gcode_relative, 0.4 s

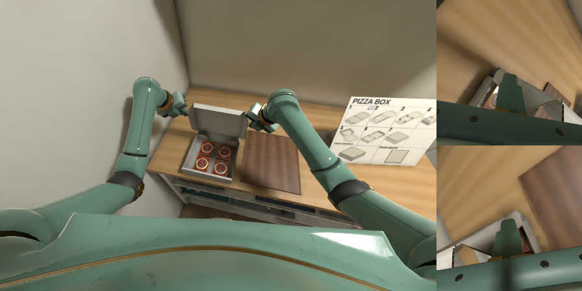R 508 -114 1055, 44 19 -87, -39 -84 -38, 0. L 560 174 1056, 44 -32 -84, 20 -88 44, 0. Base. Camera 97 4 1513, 55 3 -83, 5 -100 0

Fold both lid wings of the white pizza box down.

T1 G91 G1 X-0.5 Y1.8 Z-0.3
T2 G91 G1 X-0.8 Y-1.2 Z-0.2 A0.0 B0.0 C0.0 S0.4
